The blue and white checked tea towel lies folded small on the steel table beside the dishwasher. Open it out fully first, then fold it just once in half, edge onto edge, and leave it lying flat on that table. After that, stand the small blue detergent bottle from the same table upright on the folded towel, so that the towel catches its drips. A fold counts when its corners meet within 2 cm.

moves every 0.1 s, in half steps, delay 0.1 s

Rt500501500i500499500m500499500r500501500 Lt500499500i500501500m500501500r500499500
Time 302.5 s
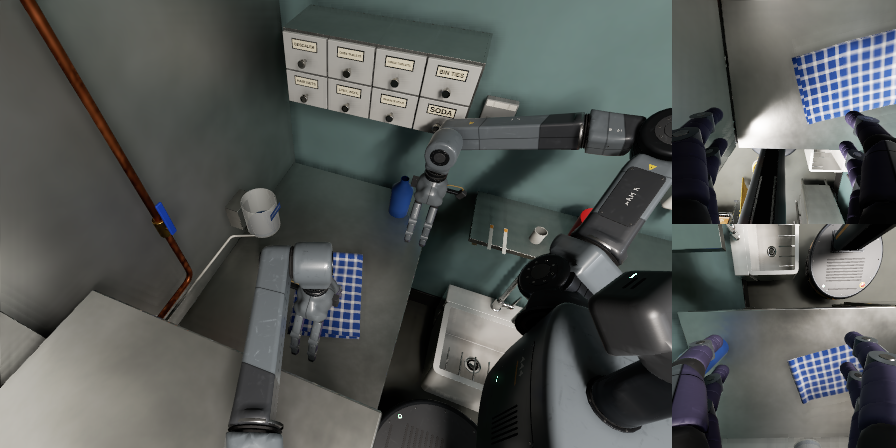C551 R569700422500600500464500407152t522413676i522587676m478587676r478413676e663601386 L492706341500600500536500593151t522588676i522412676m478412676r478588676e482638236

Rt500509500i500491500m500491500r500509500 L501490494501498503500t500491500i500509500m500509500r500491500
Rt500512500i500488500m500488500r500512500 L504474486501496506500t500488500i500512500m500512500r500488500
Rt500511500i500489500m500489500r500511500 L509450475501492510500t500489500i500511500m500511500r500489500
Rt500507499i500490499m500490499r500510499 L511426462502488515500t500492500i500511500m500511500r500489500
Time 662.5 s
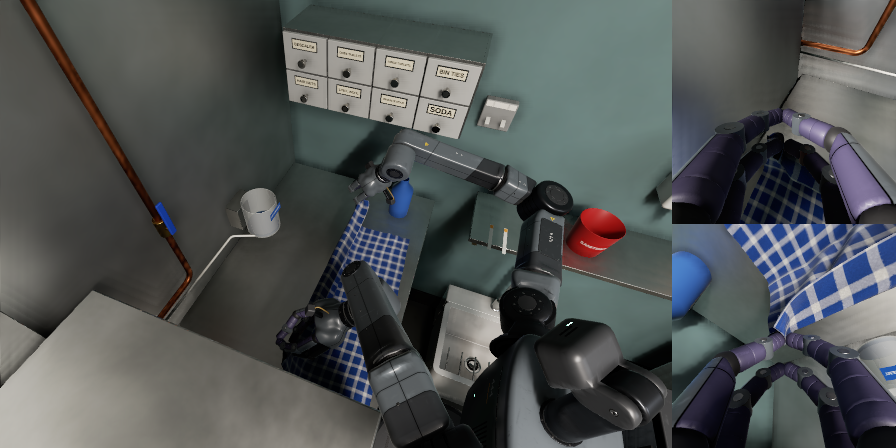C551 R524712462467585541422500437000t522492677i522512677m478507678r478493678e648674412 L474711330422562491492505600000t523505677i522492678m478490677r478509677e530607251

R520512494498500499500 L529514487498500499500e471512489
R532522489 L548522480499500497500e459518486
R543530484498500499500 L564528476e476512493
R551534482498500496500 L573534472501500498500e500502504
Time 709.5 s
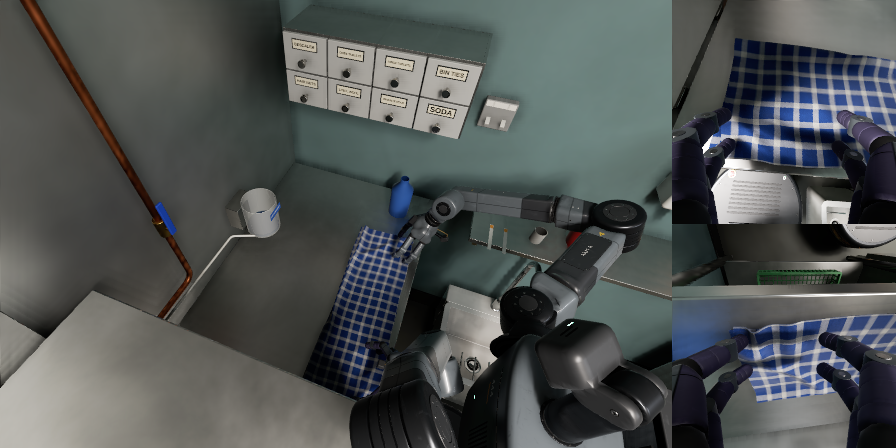C551 R567761439461592504467490406089t522446676i522554676m478554676r478446676e679665386 L527760323444579524529492595134t523577676i522423676m478424676r478577676e522619266

L494478494
L496468495
L487462490
L480462483
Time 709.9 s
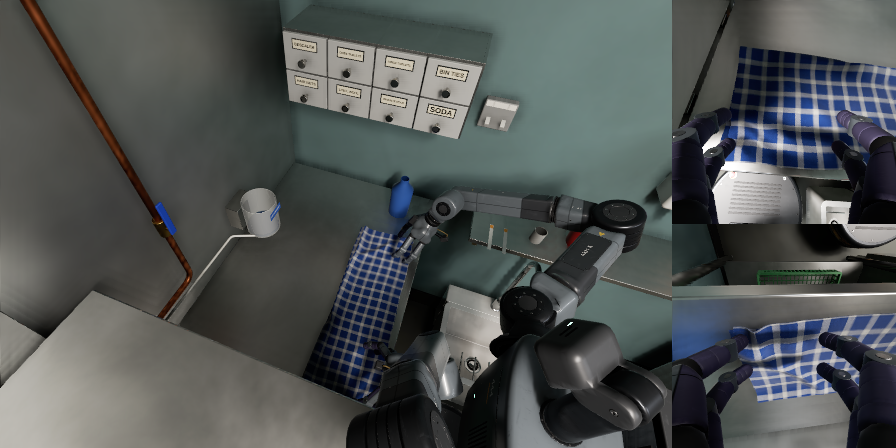C551 R567761439461592504467490406089t522446676i522554676m478554676r478446676e679665386 L526754322444579525529491595134t523577676i522423676m478424676r478577676e521615258

L478466482e498478450
Rt500499501 L482472484
L489484491
hold
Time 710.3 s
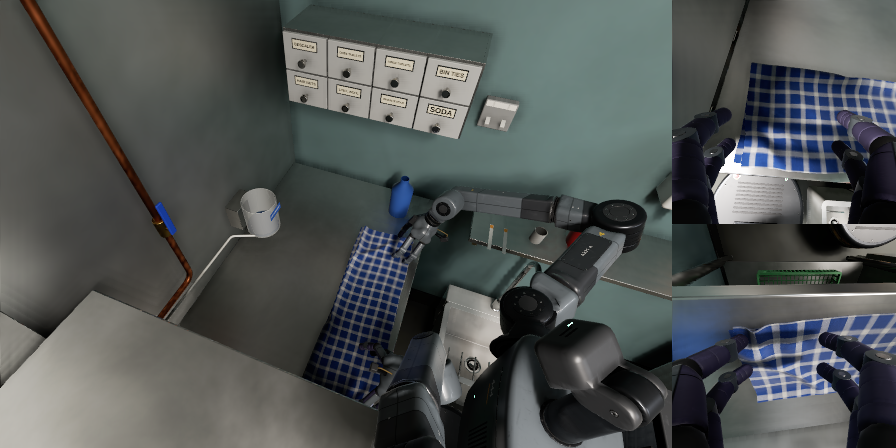C551 R567761439461592504467490406089t522446676i522554676m478554676r478446676e679665386 L521747318444579525529491595134t523577676i522423676m478424676r478577676e520612248

hold
hold
R500490500t500491500i500508500m500508500r500492500 L502492501
R500476500t500490499 L503484502
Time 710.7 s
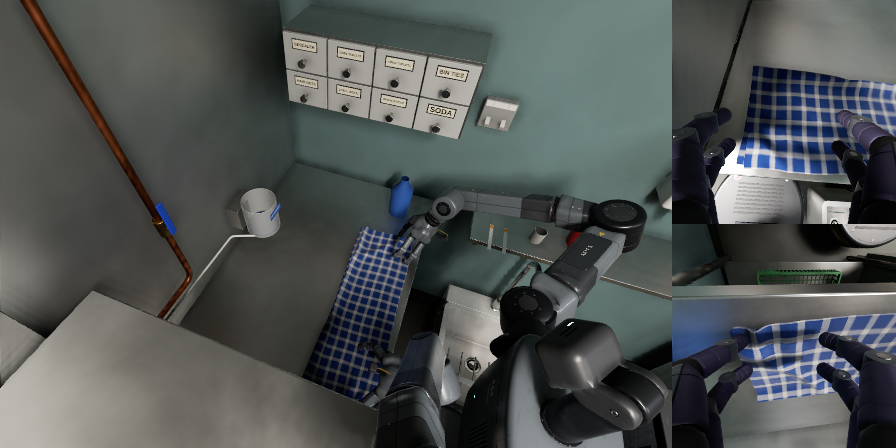C551 R568761439461592504467490406090t522445677i522554676m478554676r478446676e680664386 L521747318444579525529491595134t523577676i522423676m478424676r478577676e520612248

R498460499503496499500t500493499m500506500 L504474500
R497450501507492497500t500499500e501496494 L504468500
R493454503514484490500e499496502 L504470498499496502500
R487462506521476485500t500502500 L504474498498494503500
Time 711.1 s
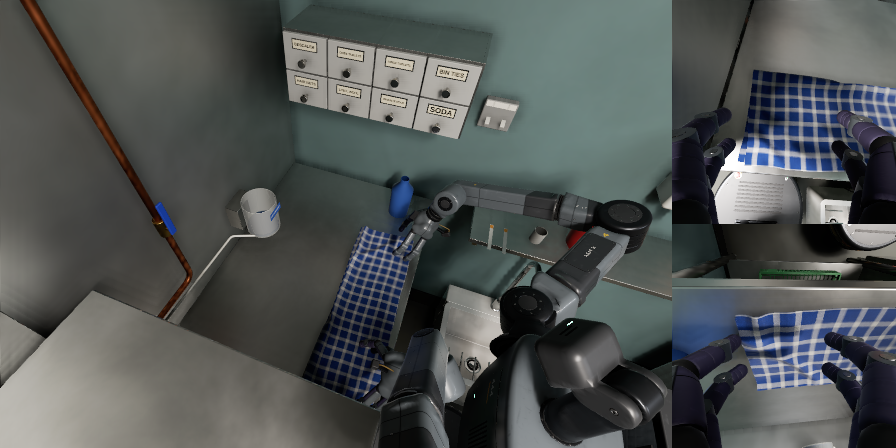C551 R567753439462592505470492405106t522437676i522561676m478561676r478439676e680663384 L522742319444579525529491595134t523577676i522423676m478424676r478577676e520610244

R485470509525470482500 L504478500496492502500
R485474509529468480500 L504480500496492502500
R484474507530468481500 L504480498496494502500
R486474508530468481500 L503480495496494502500
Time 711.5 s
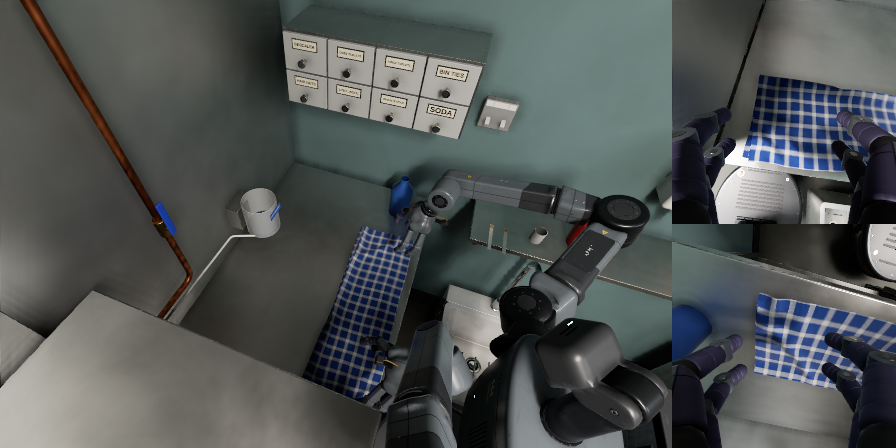C551 R564745441473595517495517402104t522439676i522562676m478561676r478439676e676660388 L523736318441578519524494597134t523577676i522423676m478424676r478577676e522608243

R487474506531466479500 L503478495499492502500
R486474508531466479500e487496513 L504478498498492503500
R486474508529468480500e487500513 L504480498496492502500
R488476509529468480500 L504480498496492502500
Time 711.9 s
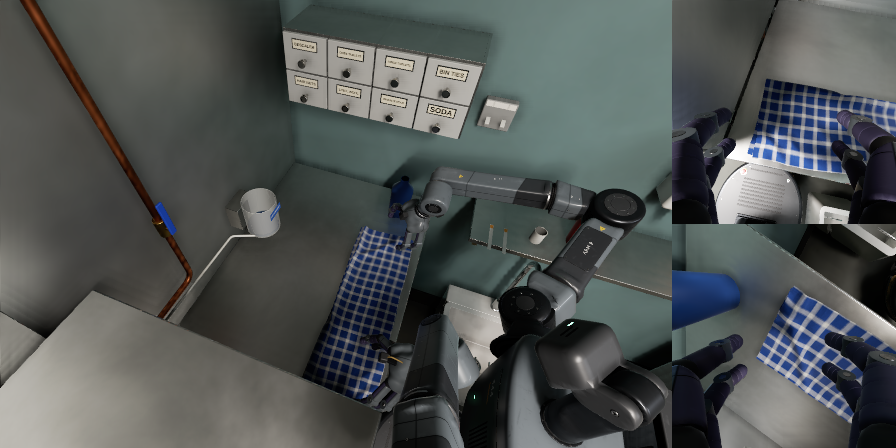C551 R561739444480592534524538411104t522439676i522562676m478561676r478439676e674659391 L524731317438577514518497598134t523577676i522423676m478424676r478577676e524607242

R488478509529468480500 L504478498496492502500
R488478512528468477500 L505478496496492502500
R495484520524470473500 L503474495499492502500e513490494
R504490531520474468500 L502472497501492503500
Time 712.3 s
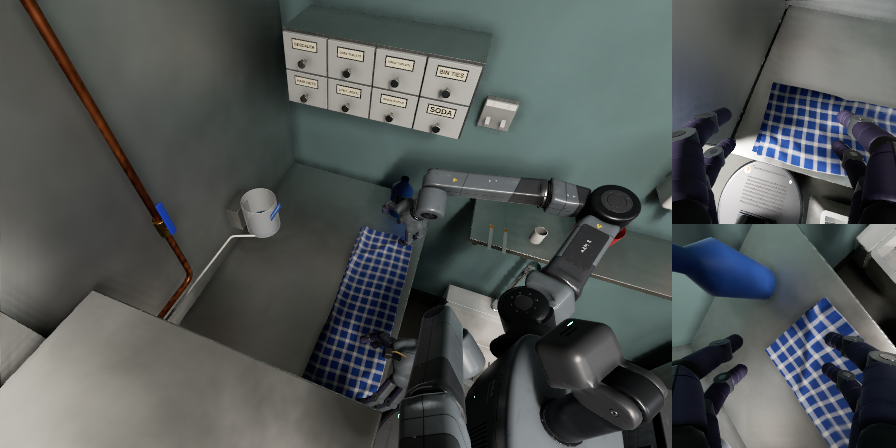C551 R559735446484587547548549427104t522439676i522562676m478561676r478439676e671658393 L525727316437577509513499599134t523577676i522423676m478424676r478577676e525607242

R507494537516474463500 L503470495499492502500
R508496540515476460500 L501466494499492502500
R508496540515476460500 L501466494501492503500
R511496540515476460500 L501468494501492503500e491504488
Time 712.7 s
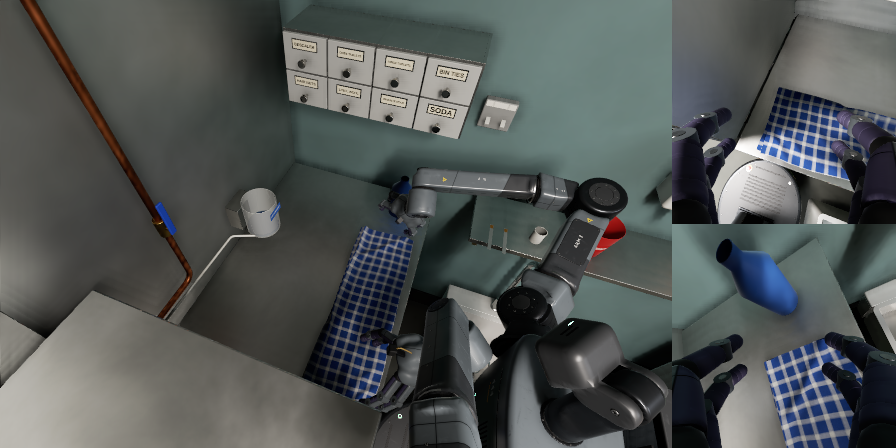C551 R561733456498581558577538449104t522439676i522562676m478561676r478439676e663657400 L525719315435576504506500600134t523577676i522423676m478424676r478577676e528604238

R513496541517476461500 L504466493499492502500e476512490
R511496540517476461500 L503466495499490502500e485508491
R511496540515478460500 L501468494499490502500e502498489
R510498537513478463500 L501468494499492502500e507494488
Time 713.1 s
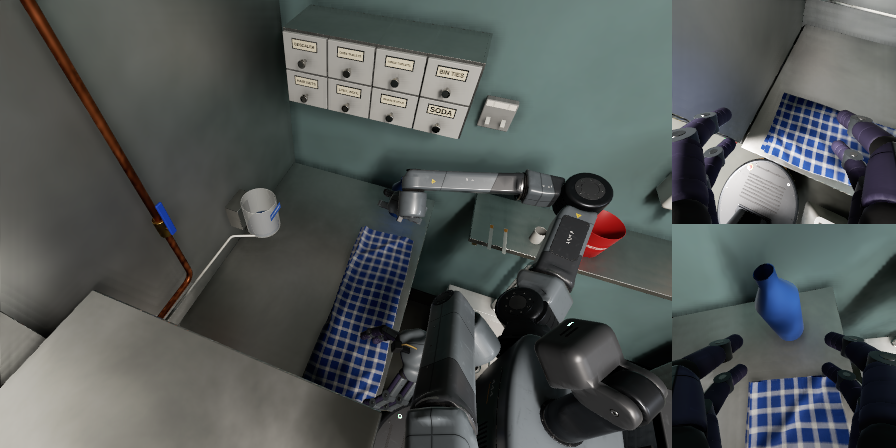C551 R564732466510572568593517469104t522439676i522562676m478561676r478439676e658657404 L526712313434575500499500600134t523577676i522423676m478424676r478577676e525606235

R509498527512482472500 L502474497501494503500
R506498518509488482500 L502484497502496501500
R502498508 L502494497500498500500
R501498503502500497500
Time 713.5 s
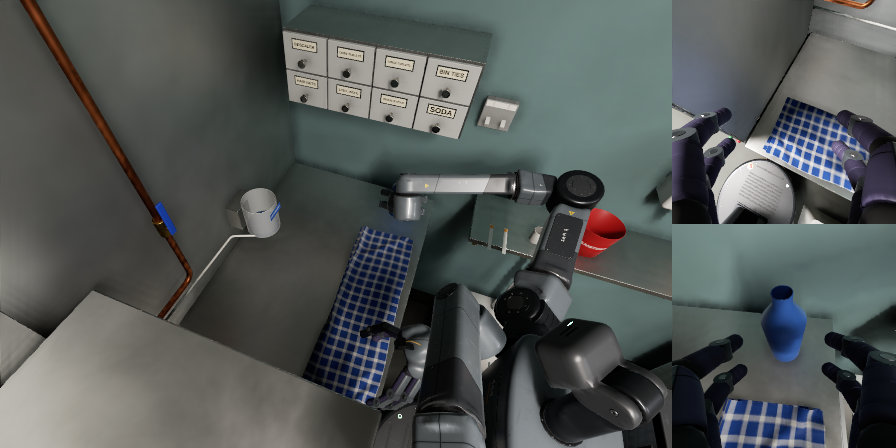C551 R566731471515565575598500481104t522439676i522562676m478561676r478439676e656657405 L526707313433575498495499600134t523577676i522423676m478424676r478577676e526605234

hold
hold
R502508508
R504520521
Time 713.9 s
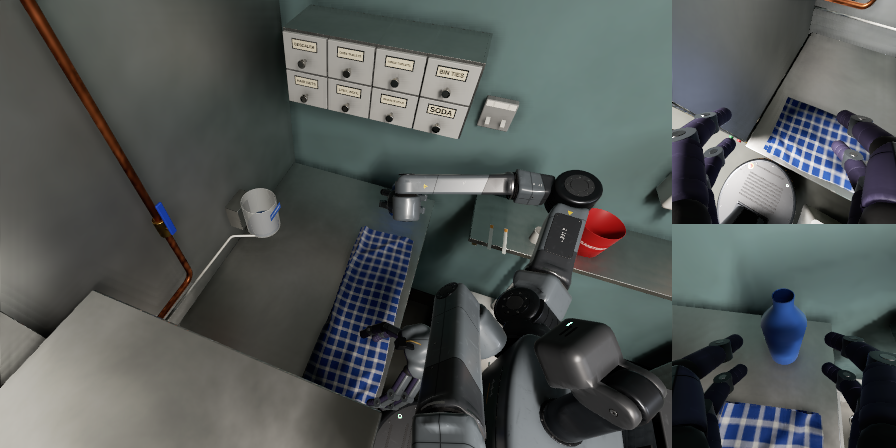C551 R566731472515564575598500480104t522439676i522562676m478561676r478439676e656657405 L526707313433574497495500600134t523577676i522423676m478424676r478577676e526605234

R506536539
R509546555
R509548557 L499500502
R508544552
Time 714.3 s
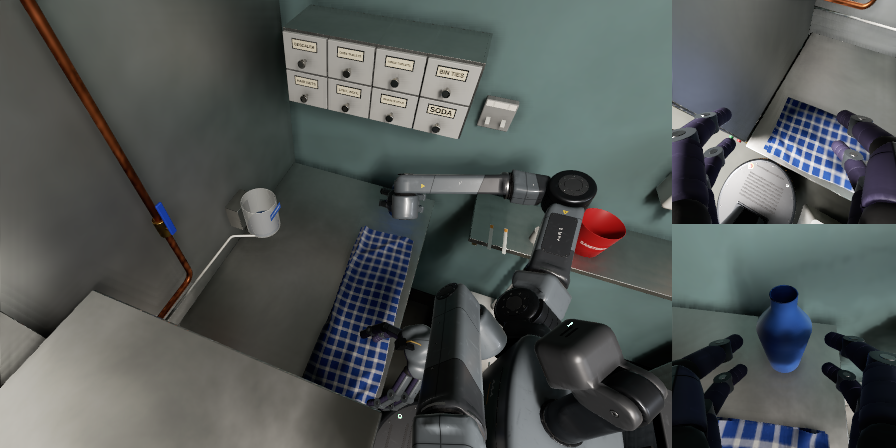C551 R567740482516564575598499480104t522439676i522562676m478561676r478439676e653660408 L526707313433574497495499600134t523577676i522423676m478424676r478577676e526605234

R507536542
R508528533
R507520523
R503514514
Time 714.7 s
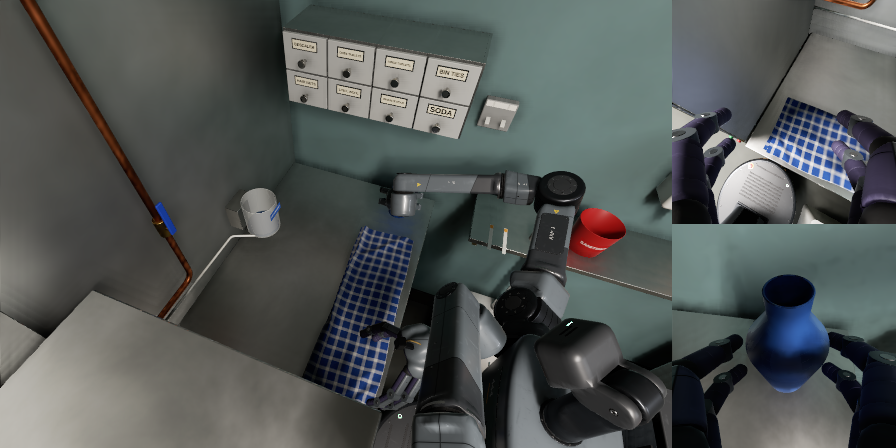C551 R569748491516564575598499480104t522439676i522562676m478561676r478439676e650663409 L526707313433574497495499600134t523577676i522423676m478424676r478577676e526605234

R500506507
hold
hold
hold
hold
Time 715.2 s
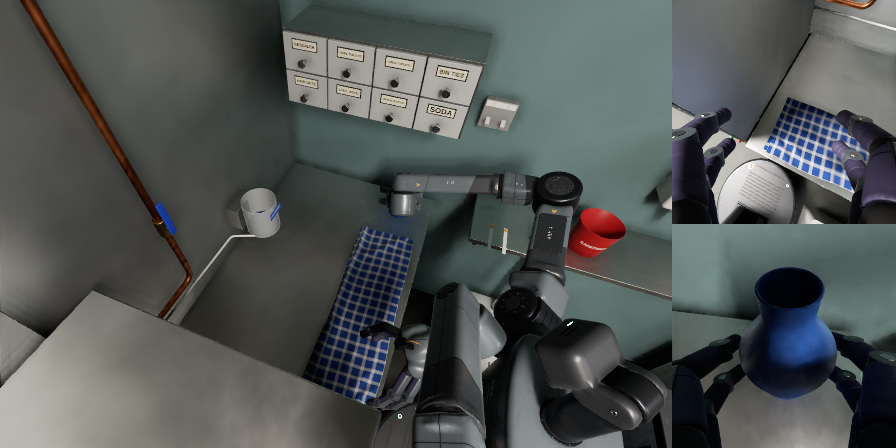C551 R569749492515564575598500480104t522439676i522562676m478561676r478439676e650663410 L526707313433574497495500600134t523577676i522423676m478424676r478577676e526605234

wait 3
Rt500508500i500492500m500492500r500508500
Rt500512500i500488500m500488500r500511500
Ri500488500m500488500r500511500
R500498500t500506500i500488500m500488500r500512500
